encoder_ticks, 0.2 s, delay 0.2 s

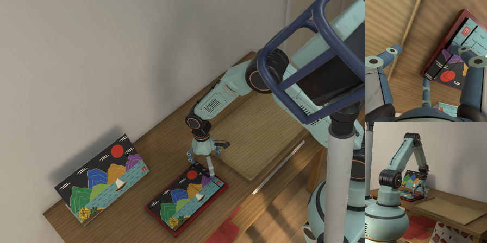R joints -20 37 100 0 40 -70, 443 186 40, -9 2 -100, 0 100 2, 108, tips 0 -62 147, 55 32 146, -52 31 147. Torso joints 278. Base. Camera -226 748 1221, 56 -40 -73, -69 -71 -13
1817,2465,3184,2051,2509,1254,108,0,-62,147,55,32,146,-52,31,147,278,0,0,2048

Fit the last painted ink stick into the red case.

1807,2440,3212,2016,2472,1285,109,0,-63,147,54,32,146,-54,31,146,278,0,0,2048
